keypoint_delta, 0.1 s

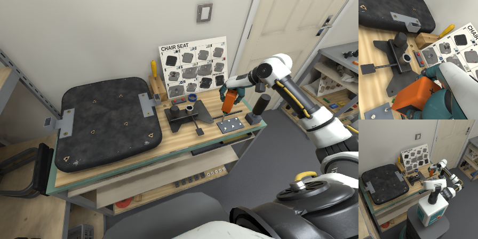R 226 473 494, 1 100 2, -86 0 51, 36, tips 14 21 124, 25 71 125, 7 72 126, -10 44 56, -22 42 51. Base. Head -20 50. Camera 677, 0 78 63, 100 0 0

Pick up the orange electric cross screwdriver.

R500498500487500508513500492t503533489i498483495m499483494r500500500l501499501 B500500500
